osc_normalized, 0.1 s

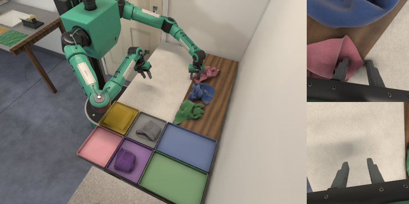R 469 -71 136, 31 12 -94, 95 0 31, 40. L 749 186 13, 2 1 -100, -93 -38 -2, 39. Base. Camera 891 -874 1013, -26 56 -79, 91 42 0

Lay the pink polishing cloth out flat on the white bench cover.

[0.000, 0.000, 0.000, 0.000, 0.000, 0.000, 0.27, 0.007, 0.002, 0.000, 0.000, 0.000, 0.000, 0.41, 0.000, 0.000, 0.000]
